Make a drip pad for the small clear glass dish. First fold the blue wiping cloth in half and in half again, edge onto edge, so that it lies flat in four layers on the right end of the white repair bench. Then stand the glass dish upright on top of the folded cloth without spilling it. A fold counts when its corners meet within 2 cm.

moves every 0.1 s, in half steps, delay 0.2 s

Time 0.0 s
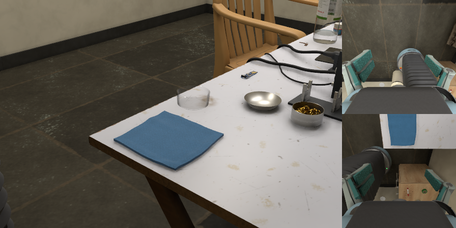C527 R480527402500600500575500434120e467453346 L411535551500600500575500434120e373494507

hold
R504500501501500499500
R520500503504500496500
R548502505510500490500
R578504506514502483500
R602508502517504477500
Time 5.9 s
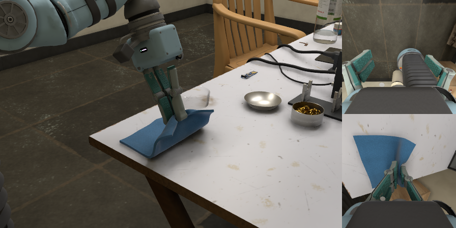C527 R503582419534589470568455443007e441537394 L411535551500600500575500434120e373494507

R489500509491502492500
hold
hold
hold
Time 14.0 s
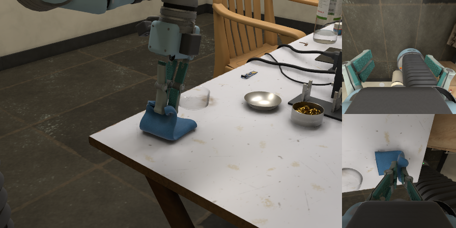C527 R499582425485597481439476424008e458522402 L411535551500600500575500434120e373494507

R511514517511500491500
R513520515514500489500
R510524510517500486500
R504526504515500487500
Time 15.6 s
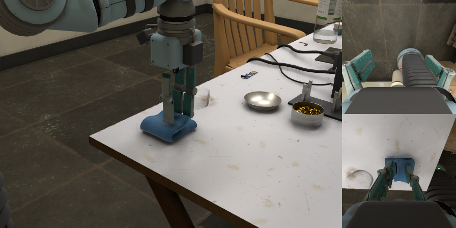C527 R504586424500600500438500422030e455527389 L411535550500600500575500434120e373494507

R499466499507500493500
R499454499507500493500
R499460499507500496500
R499476499
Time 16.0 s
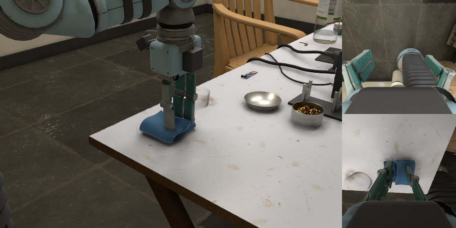C527 R504586424503600502437503422030e455528386 L411535551500600500575500434120e373494507

hold
hold
hold
hold
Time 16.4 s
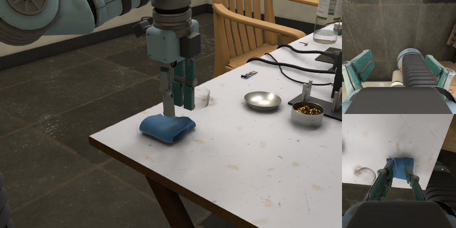C527 R504580424505600505438507422030e455528383 L411535550500600500575500434120e373494507

R480510503496500504488
R463522506490500507484
R470530507492500506500
R483534509
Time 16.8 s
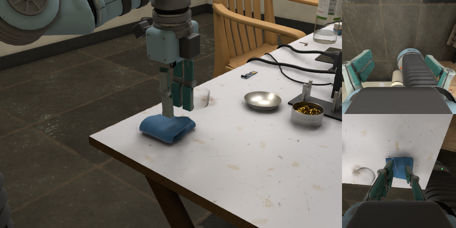C527 R503581424503600504437505422028e454529384 L411535550500600500575500434120e373494507

R494528511499498501500
R503518511
R503508514500496500500
R504502516500494500500
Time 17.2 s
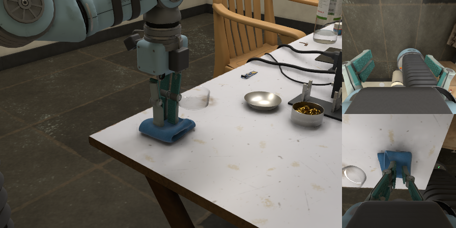C527 R498588426500600500438500422014e451531388 L411535551500600500575500434120e373494507

R506502517500494500500
R506502517501496499500
hold
R501502504
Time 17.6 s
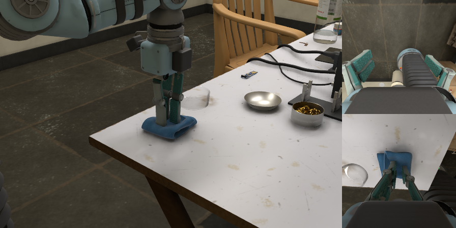C527 R499589429499600500441499419014e452530392 L411535550500600500575500434120e373494507

R500502500500498500500
hold
hold
R493502490
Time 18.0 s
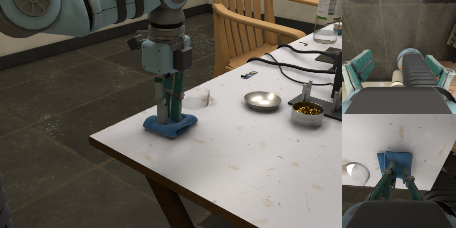C527 R500589430500600500442500419014e452530394 L411535550500600500575500434120e373494507

R483502480
R479502473
R479502473
R480502475
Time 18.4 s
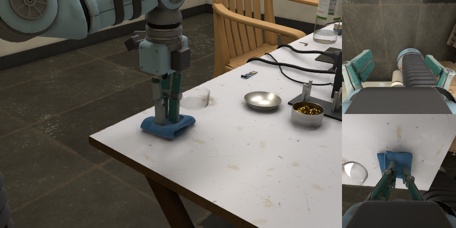C527 R498589429500600500442500419014e451531391 L411535551500600500575500434120e373494507

R483500478
R489484486
R497470494499500501518
R506472500494500503500
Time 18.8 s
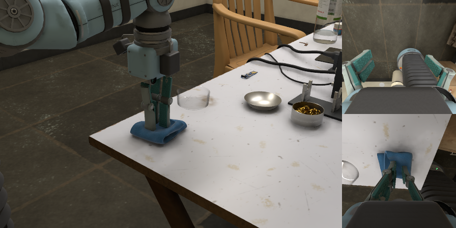C527 R494589424501600500442501419014e449533384 L411535550500600500575500434120e373494507

R513482501492500506538
R516494504489498509500
R516502504489496509527
R514502503490498507500
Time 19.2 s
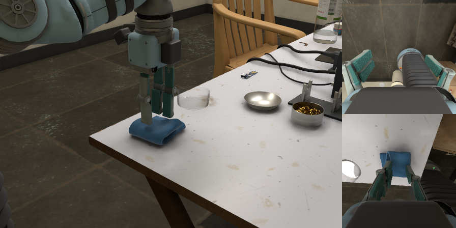C527 R495583423499600497442497419044e451531385 L411535550500600500575500434120e373494507

R513502504490498504519
R509502503492498503500
R507500501494498503500
hold
